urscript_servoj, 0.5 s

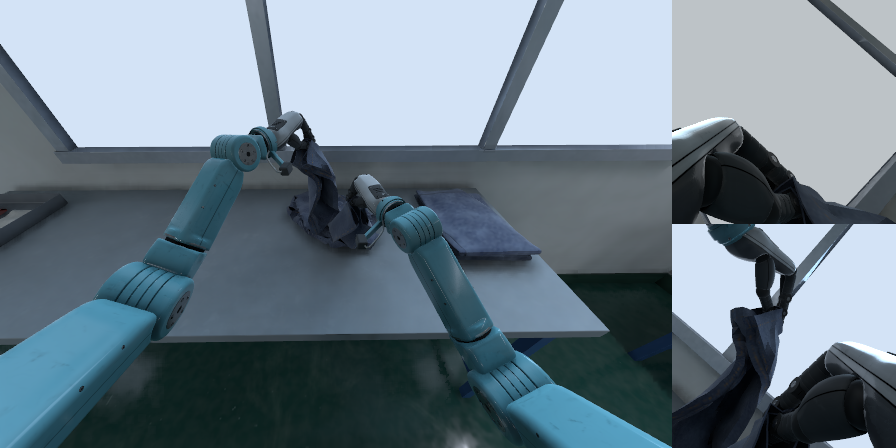R joints 40 7 -26 102 8 -45 16, 646 -42 230, 64 32 -70, 67 22 71, 0, tips 14 40 126, 22 50 126, 6 51 127. L joints 67 9 -25 70 41 -35 -6, 756 72 340, 66 -40 -64, -58 28 -76, 0, tips 17 -40 125, 22 -53 126, 6 -47 126. Torso joints 291. Base. Head 0 40. Camera 160 0 556, 77 0 -64, 0 -100 0
servoj([0.7004, 0.1200, -0.4517, 1.7716, 0.1457, -0.7917, 0.2868]) # right
rq_move(255) # right
set_thumb([0.014, 0.040, 0.126]) # right
set_index([0.022, 0.050, 0.126]) # right
set_middle([0.006, 0.051, 0.127]) # right
servoj([1.1705, 0.1597, -0.4341, 1.2264, 0.7074, -0.6175, -0.0980]) # left
rq_move(255) # left
set_thumb([0.017, -0.040, 0.125]) # left
set_index([0.022, -0.053, 0.126]) # left
set_middle([0.006, -0.047, 0.126]) # left
set_torso([0.291])
set_base([0.000, 0.000, 0.0000])
set_head([-0.0004, 0.6985])

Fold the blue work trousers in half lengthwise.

servoj([0.8237, 0.3121, -0.6834, 1.7705, 0.0792, -0.7619, 0.6345]) # right
set_thumb([0.018, 0.077, 0.110]) # right
set_index([0.018, 0.028, 0.115]) # right
set_middle([0.005, 0.038, 0.119]) # right
servoj([1.1686, 0.1600, -0.4343, 1.2262, 0.7080, -0.6155, -0.0989]) # left
set_thumb([0.019, -0.071, 0.110]) # left
set_index([0.018, -0.030, 0.115]) # left
set_middle([0.005, -0.037, 0.119]) # left
